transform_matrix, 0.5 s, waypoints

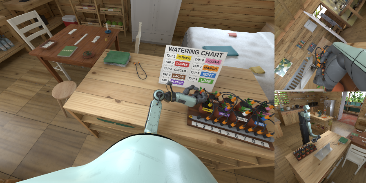R 604 -260 985, 73 -69 5, -69 -73 0, 13, tips 23 34 129, 23 79 131, 7 53 90, -13 48 80. Base. Camera 102 18 1522, 59 15 -79, 25 -97 0
matrix: -0.034 -0.687 0.726 0.604 0.035 -0.727 -0.686 -0.260 0.999 0.002 0.049 0.985; gripper: 0.013; thumb: 0.023 0.034 0.129; index: 0.023 0.079 0.131; middle: 0.007 0.053 0.090; ring: -0.013 0.048 0.080
base: 0.000 0.000 0.000

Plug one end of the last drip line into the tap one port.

matrix: 0.203 -0.439 0.875 0.600 -0.033 -0.896 -0.442 -0.160 0.979 0.061 -0.196 1.007; ring: -0.013 0.048 0.081
